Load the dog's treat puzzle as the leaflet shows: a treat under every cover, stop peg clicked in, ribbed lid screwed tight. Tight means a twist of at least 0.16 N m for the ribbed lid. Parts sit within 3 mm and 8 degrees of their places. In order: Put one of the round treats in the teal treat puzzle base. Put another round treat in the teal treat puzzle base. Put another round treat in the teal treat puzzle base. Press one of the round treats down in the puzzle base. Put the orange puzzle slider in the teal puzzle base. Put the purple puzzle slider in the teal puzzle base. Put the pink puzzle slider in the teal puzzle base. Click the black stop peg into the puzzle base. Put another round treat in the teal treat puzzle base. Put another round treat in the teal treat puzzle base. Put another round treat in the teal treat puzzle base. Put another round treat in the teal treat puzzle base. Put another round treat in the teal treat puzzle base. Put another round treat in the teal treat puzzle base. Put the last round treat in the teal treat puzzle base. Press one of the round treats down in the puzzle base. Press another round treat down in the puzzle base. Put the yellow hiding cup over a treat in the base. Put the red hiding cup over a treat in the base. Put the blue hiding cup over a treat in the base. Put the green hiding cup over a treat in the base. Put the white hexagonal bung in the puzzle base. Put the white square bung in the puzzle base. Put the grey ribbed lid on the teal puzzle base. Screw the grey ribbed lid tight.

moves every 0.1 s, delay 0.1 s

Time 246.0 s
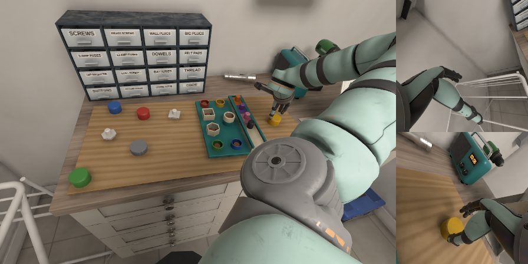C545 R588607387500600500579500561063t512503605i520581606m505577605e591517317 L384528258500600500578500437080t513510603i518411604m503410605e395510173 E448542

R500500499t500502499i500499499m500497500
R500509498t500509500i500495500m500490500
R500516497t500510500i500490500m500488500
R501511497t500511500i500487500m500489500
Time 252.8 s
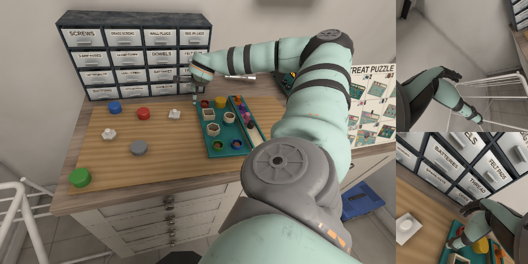C545 R501600396496600501498498600066t512499604i520578605m505578605e567532343 L384528258500600500578500437080t513510603i518411604m503410605e395510173 E448542

R455500486500488499500
R455501486500488499500
R454502486500487499500
R455503486500487499500
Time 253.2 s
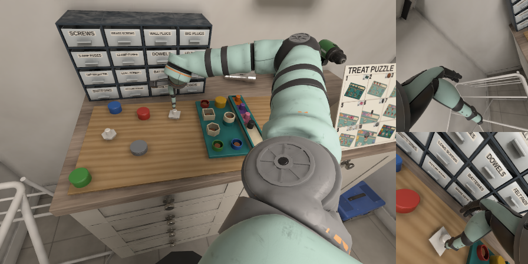C545 R480601391498600501479499598066t512499604i520578605m505578605e555537349 L384528258500600500578500437080t513510603i518411604m503410605e395510173 E448542

R456505486500487500500
R461507487500487500500
R468509489500488499500
R480508493500491500500
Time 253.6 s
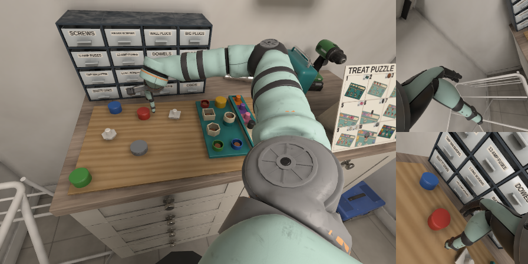C545 R462604385500600500460500591066t512499604i520578605m505578605e542542352 L384528258500600500578500437080t513510603i518411604m503410605e396510173 E448542

R491506496500495500500
R497503498
hold
R501499499501500501500
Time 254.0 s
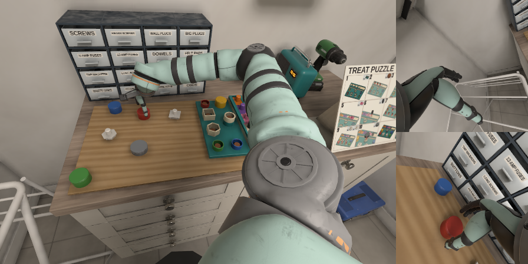C545 R457607384501600500454501589066t512499604i520578605m505578605e540544352 L384528257500600500578500437080t513510603i518411604m503410605e396510173 E448542

hold
R501498499500500500500
hold
hold
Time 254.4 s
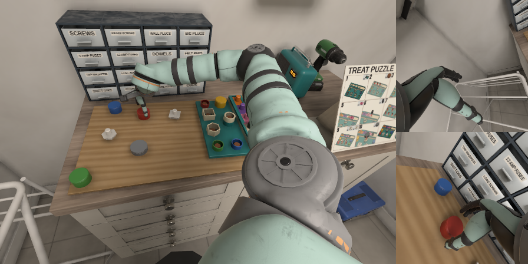C545 R457607384500600500453500589066t512499604i520578605m505578605e541544352 L384528257500600500578500437080t513510603i518411604m503410605e396510173 E448542

R500508500t500503500i500497500m500497500
R500516500t500508500i500491500m500492500
R500511500t500512500i500487500m500488500
Rt500512500i500488500m500488500
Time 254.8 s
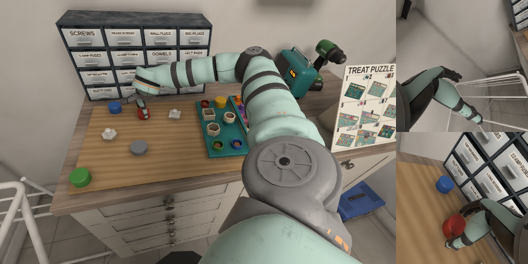C545 R457612385500600500454500589057t512504605i520573605m505573605e540546352 L384528258500600500578500437080t513510603i518411604m503410605e396510173 E448542

Rt500510500i500495500m500495500
Rt500499500m500496500
R502492499t501504500i499497500
R506486501t501510498i499494499m500495498
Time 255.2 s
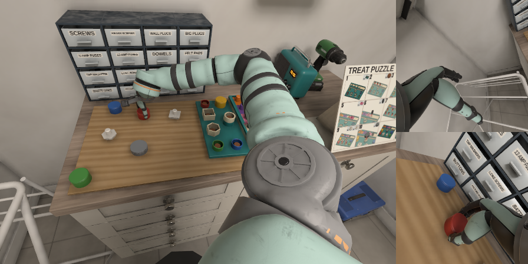C545 R457612385500600500454500589044t512510605i520566605m505566606e540546352 L384528257500600500578500437080t513510603i518411604m503410605e396510173 E448542

R518481504t501517498i499492499m500494498
R531477508m500494498
R540479511t501517498i499490499m500492499
R546483513t501517497
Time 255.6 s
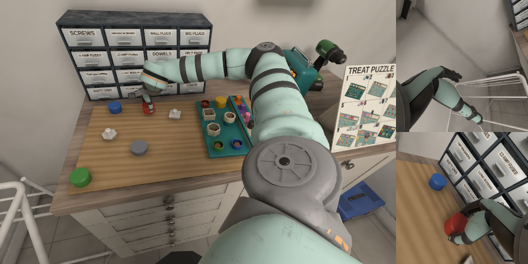C545 R467604388500600500453500588041t512512604i520565605m505565605e552539350 L384528257500600500578500437080t513510603i518411604m503410605e396510173 E448542

R548487513m500491498
R548490513
R548493514
R548495514
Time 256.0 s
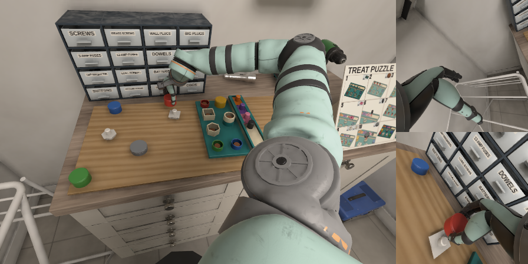C545 R488599394500600500453500588040t512512604i520565606m505564605e567533344 L384528258500600500578500437080t513510603i518411604m503410605e395510173 E448542

R548497514
R547499513
R542503511
R534506509
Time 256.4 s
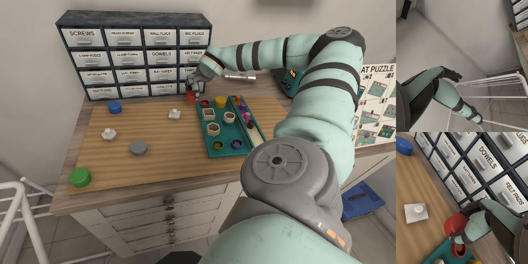C545 R509599400500600500453500588040t512512604i520564606m505564605e576528337 L384528258500600500578500437080t513510603i518411604m503410605e395510173 E448542

R522507506
R510506502
R504503499
hold
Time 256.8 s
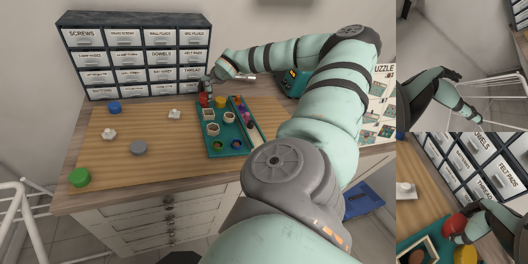C545 R517603403500600500453500588040t512512604i520564606m505564605e577527336 L384528258500600500578500437080t513510603i518411604m503410605e395510173 E448542

R500498498
hold
R500498499
hold
R500500499500500501500
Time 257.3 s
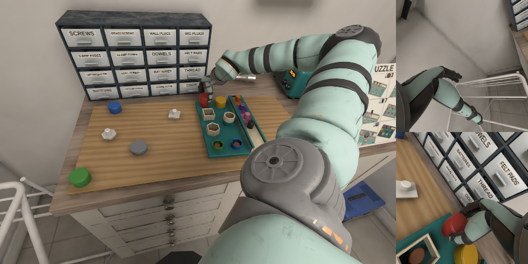C545 R517603403500600500454500589040t512512604i520564606m505564605e577527336 L384528258500600500578500437080t513510603i518411604m503410605e395510173 E448542

R501502498501500502500
R502505498501500502500
R501507498
R500507498
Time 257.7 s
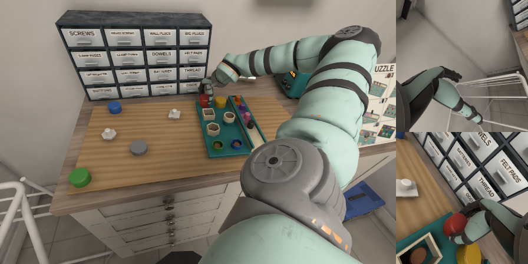C545 R517606403498600501454498589040t512512604i520564606m505564605e577528336 L384528258500600500578500437080t513510603i518411604m503410605e395510173 E448542

R500507499
R500504499
hold
R501499498
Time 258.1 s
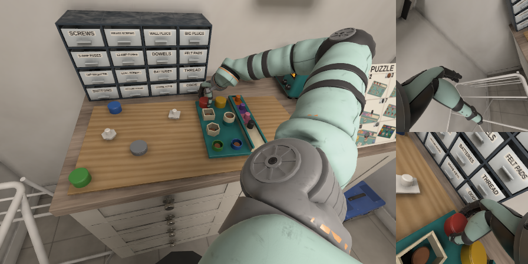C545 R517608403498600501454498589040t512512604i520565606m505564605e576529337 L384528258500600500578500437080t513510603i518411604m503410605e395510173 E448542

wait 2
R500499499t500509499i500495499m500496499
Rt500500501i500499500m500499500
Rt500499500i500501500m500501500
Rt500499500i500502500m500502500
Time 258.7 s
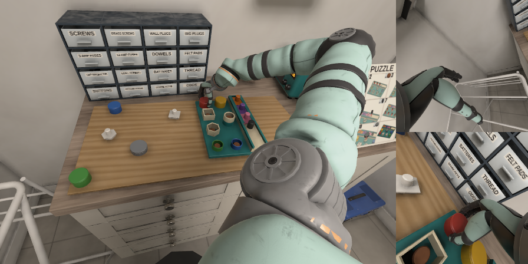C545 R517608403498600501454498589042t512510605i520565606m505565605e576529337 L384528258500600500578500437080t513510603i518411604m503410605e395510173 E448542

Rt500499500i500503500m500503500
Rt500498500i500503500m500503500
Rt501493500i500509500m500509500
hold
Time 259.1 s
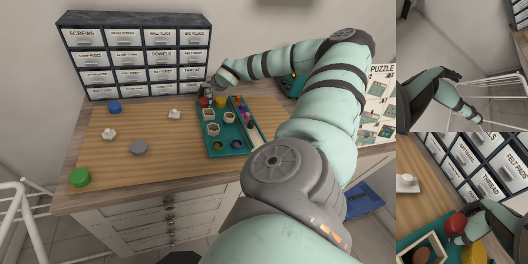C545 R517609403498600501454498589047t512508605i520568606m505568605e576529337 L384528258500600500578500437080t513510603i518411604m503410605e395510173 E448542

Rt501496500
hold
hold
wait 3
R500494499
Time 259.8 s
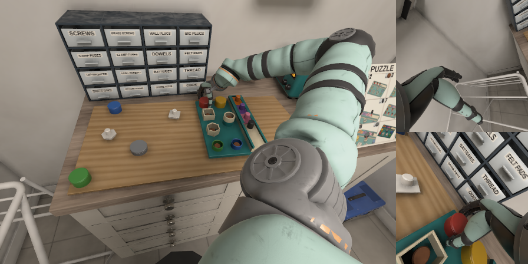C545 R517609403498600501454498589060t513503605i520575606m505575605e576529337 L384528258500600500578500437080t513510603i518411604m503410605e395510173 E448542

R500488498500499500500
R494483497
R482480496500498500500
R469482495500497500500
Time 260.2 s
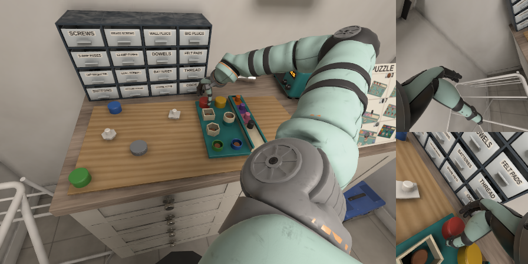C545 R514602402498600500452498588060t513503605i520575606m505575605e576528337 L384528258499600500578500437080t513510603i518411604m503410605e395510173 E448542

R459489493
R454494493500498500500
R453496493500497500500e474512517
R453498492e470511517
